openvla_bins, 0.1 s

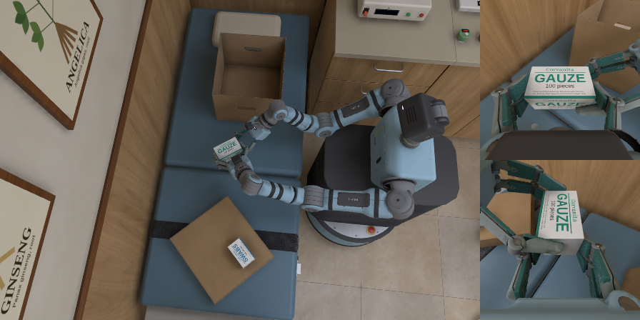R -7 -54 1530, -66 58 48, -47 -82 34, 59. L -45 -36 1500, -38 -53 76, 88 -46 11, 99. Camera 2211, -2 -33 -94

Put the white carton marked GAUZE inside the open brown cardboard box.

128 128 128 128 128 128 121 128 128 128 128 128 128 242
